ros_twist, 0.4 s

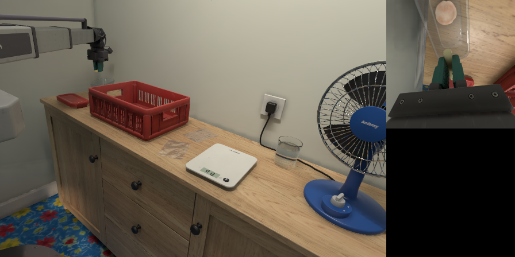R 758 391 137, 0 0 -100, 37 -93 0, 11. Base. Camera -119 -761 427, 79 45 -40, 53 -84 10

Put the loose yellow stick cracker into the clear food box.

twist: {linear: {x: 0.000, y: 0.000, z: -0.102}, angular: {x: 0.00, y: 0.00, z: 0.00}}
gripper: {position: 0.008}
cmd_vel: {linear: {x: 0.000, y: 0.000}, angular: {z: 0.000}}
